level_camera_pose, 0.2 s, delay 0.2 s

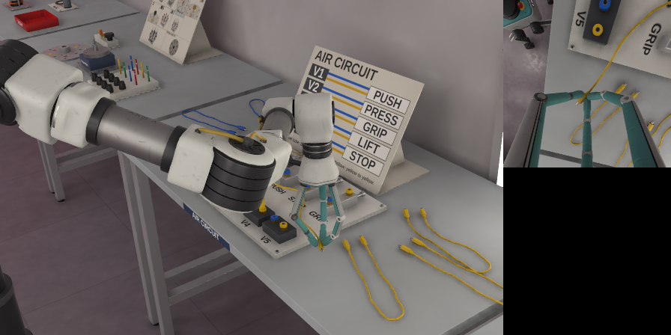R 91 843 1198, 1 100 -9, 95 1 30, 5, tips 0 -14 199, 5 3 197, -5 3 197. Base. Camera 902, -3 48 88, 100 7 0
R523711550501600491595501530005t500500500i500500500m500500500 B500500500

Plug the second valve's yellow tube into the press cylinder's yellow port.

R519694553483597516589508546033t500529488i473483484m529483483
